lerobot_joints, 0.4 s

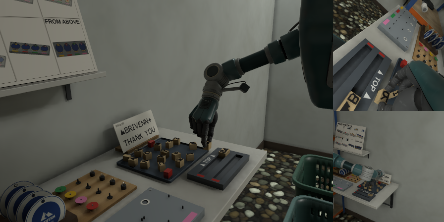R joints 18 76 -43 89 117 -64 -97, 384 -367 65, 1 0 -100, 3 100 0, 10, tips 16 30 124, 16 64 125, 7 45 63, -10 43 56, -22 42 51. Torso joints 780. Base. Camera 87 390 412, 49 -83 -29, -87 -50 -3
{"j1.pos": 18.1, "j2.pos": 76.5, "j3.pos": -42.8, "j4.pos": 88.6, "j5.pos": 117.3, "j6.pos": -64.4, "j7.pos": -97.4, "grip.pos": 10, "thumb_x.pos": 15.9, "thumb_y.pos": 29.9, "thumb_z.pos": 124.4, "index_x.pos": 15.7, "index_y.pos": 64.2, "index_z.pos": 125.1, "middle_x.pos": 6.8, "middle_y.pos": 44.7, "middle_z.pos": 63.1, "ring_x.pos": -9.9, "ring_y.pos": 43.1, "ring_z.pos": 56.0, "little_x.pos": -21.9, "little_y.pos": 42.1, "little_z.pos": 51.1, "t1.pos": 779.6, "forward.pos": 0.0, "left.pos": 0.0, "turn_left.pos": 0.0}

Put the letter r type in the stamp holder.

{"j1.pos": 10.4, "j2.pos": 83.4, "j3.pos": -42.7, "j4.pos": 95.1, "j5.pos": 124.1, "j6.pos": -47.6, "j7.pos": -88.7, "grip.pos": 0, "thumb_x.pos": 17.0, "thumb_y.pos": 39.6, "thumb_z.pos": 122.1, "index_x.pos": 16.9, "index_y.pos": 55.2, "index_z.pos": 122.7, "middle_x.pos": 6.8, "middle_y.pos": 44.7, "middle_z.pos": 63.0, "ring_x.pos": -10.0, "ring_y.pos": 43.2, "ring_z.pos": 55.6, "little_x.pos": -21.5, "little_y.pos": 42.1, "little_z.pos": 51.3, "t1.pos": 779.6, "forward.pos": -0.1, "left.pos": 0.1, "turn_left.pos": 0.0}
